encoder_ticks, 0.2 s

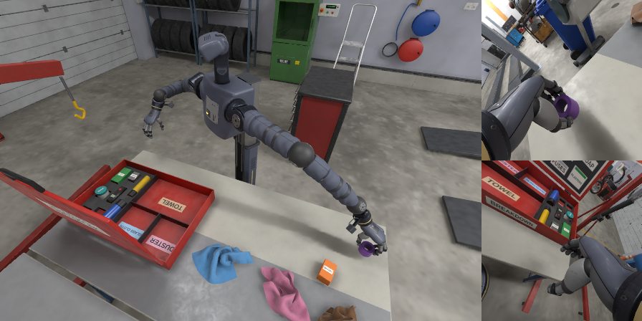R joints -20 66 16 144 59 -70 22, 365 -279 183, 0 0 -100, 92 39 0, 79, tips 15 -1 124, 21 94 126, 4 94 125, -13 95 122, -27 93 108. L joints 6 94 -131 54 96 18 118, -104 881 70, -2 7 -100, 29 -95 -7, 47, tips 15 -14 124, 21 -75 126, 4 -76 125, -12 -69 122, -27 -71 109. Torso joints 754. Base. Camera 607 938 982, -43 -60 -67, -82 58 1
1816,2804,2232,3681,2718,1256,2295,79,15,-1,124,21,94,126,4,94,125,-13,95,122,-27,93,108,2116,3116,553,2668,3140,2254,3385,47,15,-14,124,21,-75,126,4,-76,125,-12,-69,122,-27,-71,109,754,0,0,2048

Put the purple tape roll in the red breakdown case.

1815,2803,2234,3681,2719,1256,2293,80,15,0,124,21,94,126,4,94,125,-13,95,122,-28,96,107,2084,3228,665,2768,3074,2221,3353,32,16,-32,121,21,-63,124,4,-70,124,-12,-69,121,-27,-71,109,754,0,0,2048
